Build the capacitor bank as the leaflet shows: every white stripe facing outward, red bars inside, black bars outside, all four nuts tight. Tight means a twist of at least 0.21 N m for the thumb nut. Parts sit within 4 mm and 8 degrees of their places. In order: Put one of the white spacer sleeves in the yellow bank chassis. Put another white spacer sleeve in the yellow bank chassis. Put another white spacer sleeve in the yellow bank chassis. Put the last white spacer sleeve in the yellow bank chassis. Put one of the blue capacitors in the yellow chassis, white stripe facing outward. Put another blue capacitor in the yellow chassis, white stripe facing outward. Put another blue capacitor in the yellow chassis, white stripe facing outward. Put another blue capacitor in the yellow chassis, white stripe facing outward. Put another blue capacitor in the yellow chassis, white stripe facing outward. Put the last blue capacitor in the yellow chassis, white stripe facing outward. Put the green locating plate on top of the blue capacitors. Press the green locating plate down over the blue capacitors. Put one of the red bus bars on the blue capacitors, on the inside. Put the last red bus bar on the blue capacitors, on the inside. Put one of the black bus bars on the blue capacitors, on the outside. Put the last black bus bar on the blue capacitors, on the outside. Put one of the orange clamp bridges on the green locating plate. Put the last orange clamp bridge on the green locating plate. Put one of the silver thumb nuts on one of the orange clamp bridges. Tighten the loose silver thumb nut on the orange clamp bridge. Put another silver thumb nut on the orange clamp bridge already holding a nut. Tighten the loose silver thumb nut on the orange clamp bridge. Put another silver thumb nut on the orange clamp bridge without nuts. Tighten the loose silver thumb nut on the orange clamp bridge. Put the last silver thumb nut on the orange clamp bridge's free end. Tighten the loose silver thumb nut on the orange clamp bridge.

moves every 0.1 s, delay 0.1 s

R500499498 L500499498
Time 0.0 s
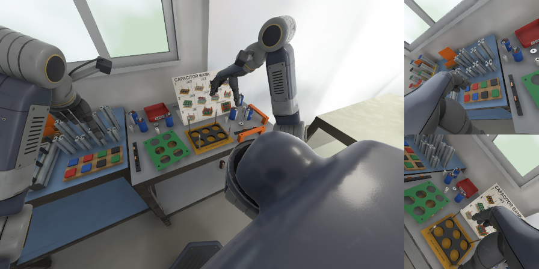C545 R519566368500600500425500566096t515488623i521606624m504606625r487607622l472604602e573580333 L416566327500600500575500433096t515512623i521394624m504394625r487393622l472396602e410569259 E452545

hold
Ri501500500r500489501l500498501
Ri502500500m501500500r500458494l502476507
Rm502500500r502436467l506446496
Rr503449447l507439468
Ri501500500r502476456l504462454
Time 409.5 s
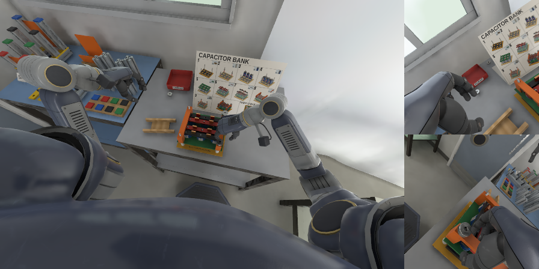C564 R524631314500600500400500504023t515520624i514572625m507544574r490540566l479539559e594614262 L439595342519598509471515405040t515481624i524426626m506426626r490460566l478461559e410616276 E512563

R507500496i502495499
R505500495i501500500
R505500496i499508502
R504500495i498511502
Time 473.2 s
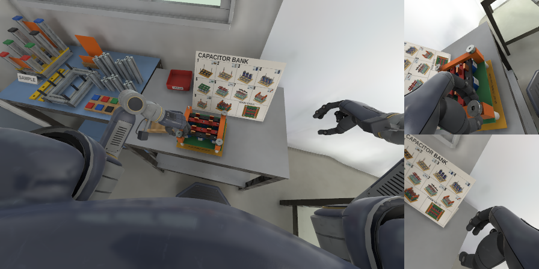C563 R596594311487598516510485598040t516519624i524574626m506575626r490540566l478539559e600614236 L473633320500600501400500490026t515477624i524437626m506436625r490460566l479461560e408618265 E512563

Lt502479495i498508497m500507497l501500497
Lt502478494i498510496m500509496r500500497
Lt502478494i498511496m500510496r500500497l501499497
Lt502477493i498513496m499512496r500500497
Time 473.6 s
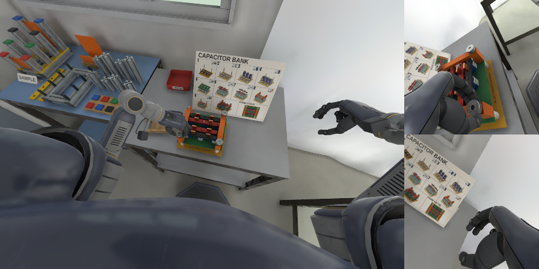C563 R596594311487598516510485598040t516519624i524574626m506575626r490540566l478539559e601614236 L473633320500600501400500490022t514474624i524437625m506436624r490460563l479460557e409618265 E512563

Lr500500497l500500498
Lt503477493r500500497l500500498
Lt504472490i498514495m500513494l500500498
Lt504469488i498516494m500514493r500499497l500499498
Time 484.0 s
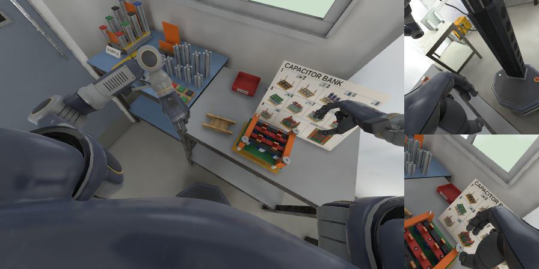C563 R596594310488598516510485598040t516519624i524574626m506575626r490540566l478539559e613594216 L474615319500600500441500581040t515481624i524426625m506426626r490460566l479461560e396581304 E512563

B499510512
B506506510
B517511522
B528521539
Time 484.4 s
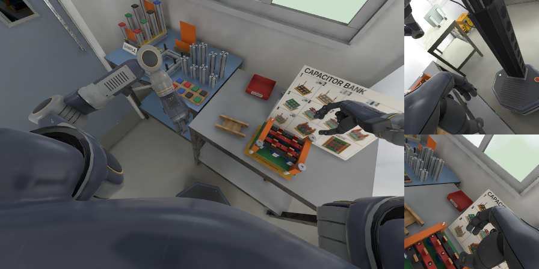C563 R596594311487598517510484598040t516519624i524574626m506575626r490540566l478539559e612594219 L473615320500600501441499581040t515481624i524426625m506426626r490460566l479461560e395581307 E512563

B537529552
B543535561
B546538566
B546538567
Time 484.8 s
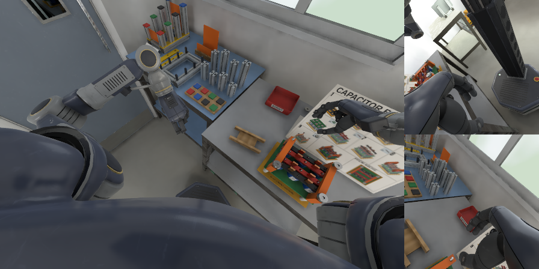C564 R595594311487598516510485598040t516519624i524574626m506575626r490540566l478539559e612594221 L472615320500600500441500581040t515481624i524426625m506426626r490460566l479461560e393581305 E512563

B542534562
B536529553
B528522541
B518514526
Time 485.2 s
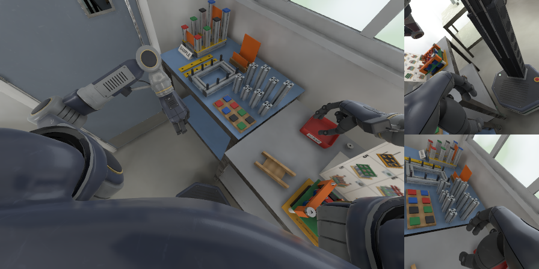C564 R596594310487598516510485598040t516519624i524574626m506575626r490540566l478539559e613594216 L473615318500600500441500581040t515481624i524426625m506426626r490460566l479461560e396580304 E512563

B507505511
hold
hold
hold
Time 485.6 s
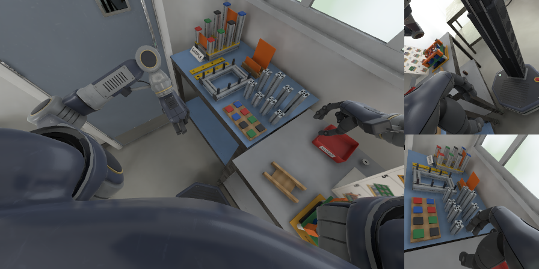C563 R596594310487598516510485598040t516519624i524574626m506575626r490540566l478539559e613594214 L473615319500600501441500581040t515481624i524426625m506426626r490460566l479461560e397581305 E512563

hold
hold
hold
hold
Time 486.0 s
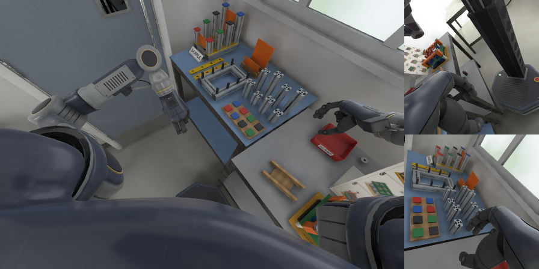C564 R596594311487598516510485598040t516519624i524574626m506575626r490540566l478539559e614594214 L473615319500600500441500581040t515481624i524426625m506426626r490460566l479461560e398580305 E512563

hold
hold
R500501499 L500501499
R499506500e501506501 L499506500e501506501
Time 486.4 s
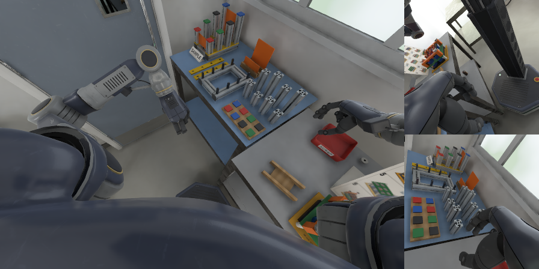C563 R596594311487598516510485598040t516519624i524574626m506575626r490540566l478539559e613594215 L473615319500600501441499581040t515481624i524426625m506426626r490460566l479461560e397581305 E512563

R499513500e501513501 L499514500e500514501
R499519499e501519501 L499519499e500520501
R500519499e501520501 L500519499e500521501
R500515499e501516501 L500515499e501516501
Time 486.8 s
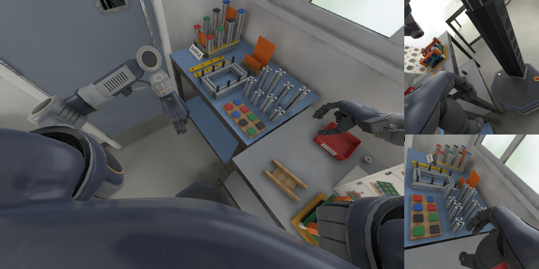C563 R596595311487598516510485598040t516519624i524574626m506575626r490540566l478539559e613595214 L473615319500600500441500581040t515481624i524426625m506426626r490460566l479461560e397582305 E512563

R499507499e501507501 L500507499
Re500502501
hold
hold
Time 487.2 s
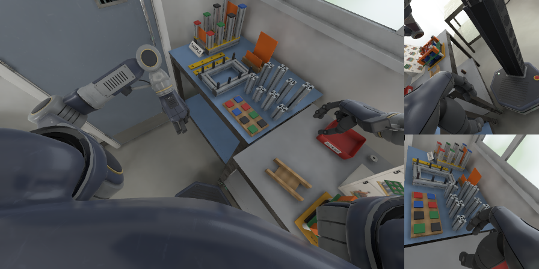C563 R596594311487598516510485598040t516519624i524574626m506575626r490540566l478539559e613594215 L473615319500600500441500581040t515481624i524426625m506426626r490460566l479461560e397580305 E512563

hold
L499500499 E499499
E486493
E459481
E424467
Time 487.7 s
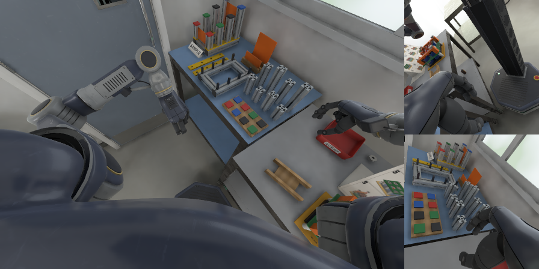C563 R593595313487598516507485599040t516519624i524574626m506575626r490540566l478539559e614594218 L471615318500600500439500579040t515481624i524426625m506426626r490460566l479461560e395581302 E510562

E393453
E372444
E365440
E372443
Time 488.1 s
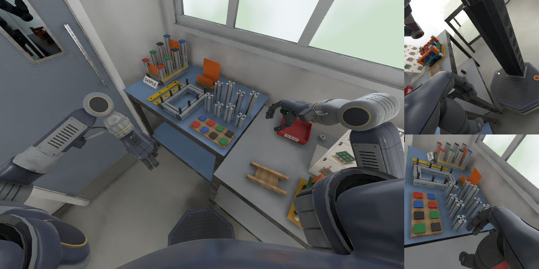C551 R550598344481598508463485592040t516519624i524574626m506575626r490540566l478539559e610598267 L437618294500600500410500544040t515481624i524426625m506426626r490460566l479461560e377584246 E484551

E393453
E427468
R501499499
hold
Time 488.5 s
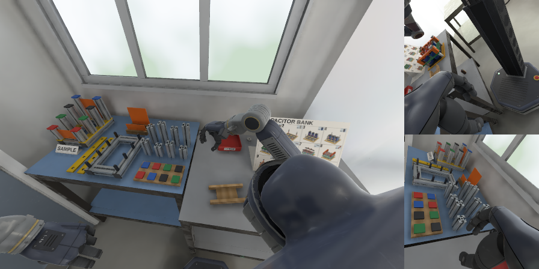C540 R498601352479598500428485567040t516519624i524574626m506575626r490540566l478539559e585601308 L417622260500600500400500502040t515481624i524426625m506426626r490460566l479461560e383587191 E459540

hold
hold
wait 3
Rt499499500i499502500m500499499
Rt499493501i498509501m499490495
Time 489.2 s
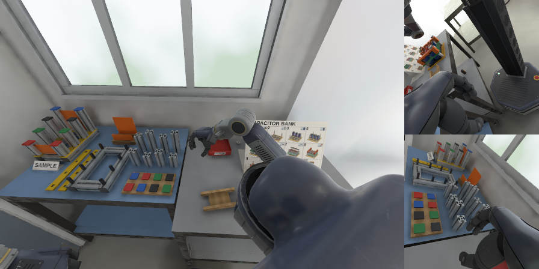C539 R494602352479598499426485565041t515519624i524575626m506574625r490540566l478539559e583601311 L416622257500600500400500499040t515481624i524426625m506426626r490460566l479461560e384588187 E457539

Rt499482501i495521501m499477479
Rt500474499i495525499m500471461
Rt500476498i494521497m501480456
Ri496512497m501493472
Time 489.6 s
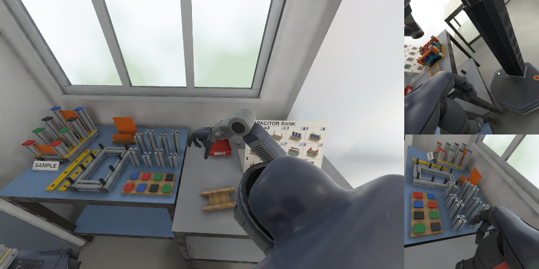C539 R494602352479598499426485565063t515495625i518601625m505544587r490540566l478539559e583601311 L416622257500600500400500499040t515481624i524426625m506426626r490460566l479461560e384588187 E457539

Ri497505498
Rm500500497
hold
hold
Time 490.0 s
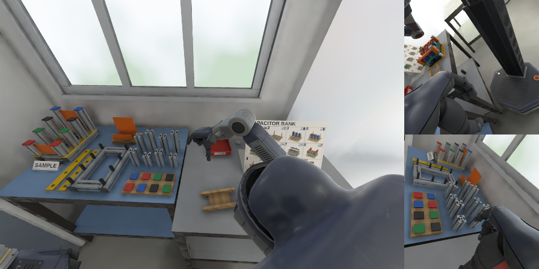C539 R494602352479598499426485565071t515488623i515606623m506544574r490540566l478539559e583601311 L416622257500600500400500499040t515481624i524426625m506426626r490460566l479461560e384588187 E457539

Rm500500499
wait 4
R506499505500504500500t501507501i500492502
R512499511500509499500t501516501i500481502
R518499517500514498500
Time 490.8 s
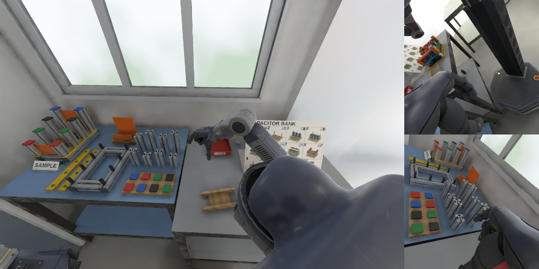C539 R497601355480598500430485570060t515496624i515597625m506544574r490540566l478539559e583601310 L416622257500600500400500499040t515481624i524426625m506426626r490460566l479461560e384588187 E457539

R522499521500517498500t500512500i500487500
R523499522500518498500t500513500i500488500e498503500
R523499523500519498500t500507500i500495500e495505503
R523499524500519498500t501518499i501485499m500500498r500500498l501500499
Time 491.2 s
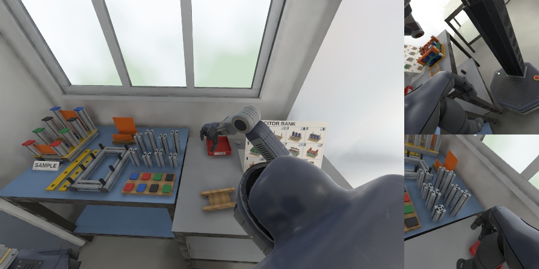C539 R508601366484599505454488588035t516512624i515580625m506544574r490540566l478539559e583602310 L416622257500600500400500499040t515481624i524426625m506426626r490460566l479461560e384588187 E457539

R523498524500519498500t500504500i500497500m501500500r500500499l501500500
R523498524499519498500t499502500m500500501r500500501
R523499525499519498500m500500501r500500501
R523499525499518498500e501490509
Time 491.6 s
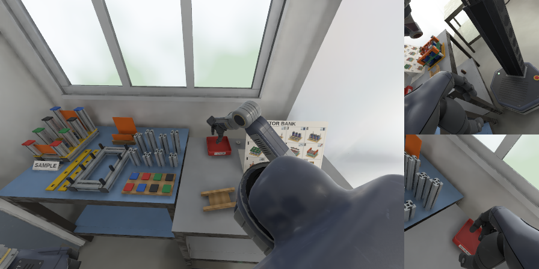C539 R518601378488599507480490598029t515516624i515577625m506544574r490540566l479539559e583599313 L416622257500600500400500499040t515481624i524426625m506426626r490460566l479461560e384588187 E457539

R523499525499518498500e501489509
R522499524499519498500e499489511
R522499524499519498500e497489512
R522498524499519498500e496489513
